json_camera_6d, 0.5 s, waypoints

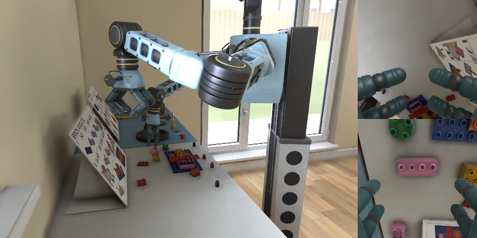R -138 100 1291, -12 96 23, 28 26 -92, 90, tips 19 -53 131, 19 53 131, -19 53 131, -19 -53 131. L -134 -5 745, 1 96 26, -90 -10 42, 22, tips 19 19 109, 19 -19 109, -19 -19 109, -19 19 109. Base. Camera 511, -1 -96 -27
{"right": {"position": [-0.138, 0.100, 1.291], "rotation": [0.951, 0.049, 0.306, 0.284, 0.258, -0.923], "gripper": 0.090, "thumb": [0.019, -0.053, 0.131], "index": [0.019, 0.053, 0.131], "middle": [-0.019, 0.053, 0.131], "ring": [-0.019, -0.053, 0.131]}, "left": {"position": [-0.134, -0.005, 0.745], "rotation": [-0.434, 0.241, -0.868, -0.901, -0.105, 0.421], "gripper": 0.022, "thumb": [0.019, 0.019, 0.109], "index": [0.019, -0.019, 0.109], "middle": [-0.019, -0.019, 0.109], "ring": [-0.019, 0.019, 0.109]}, "base": [0.000, 0.000, 0.000]}

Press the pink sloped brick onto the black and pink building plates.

{"right": {"position": [-0.140, 0.122, 1.297], "rotation": [0.951, 0.049, 0.306, 0.284, 0.258, -0.924], "gripper": 0.076, "thumb": [0.019, -0.051, 0.131], "index": [0.019, 0.049, 0.132], "middle": [-0.019, 0.047, 0.132], "ring": [-0.019, -0.047, 0.132]}, "left": {"position": [-0.134, -0.005, 0.746], "rotation": [-0.434, 0.241, -0.868, -0.901, -0.105, 0.421], "gripper": 0.022, "thumb": [0.019, 0.019, 0.109], "index": [0.019, -0.019, 0.109], "middle": [-0.019, -0.019, 0.109], "ring": [-0.019, 0.019, 0.109]}, "base": [0.000, 0.000, 0.000]}
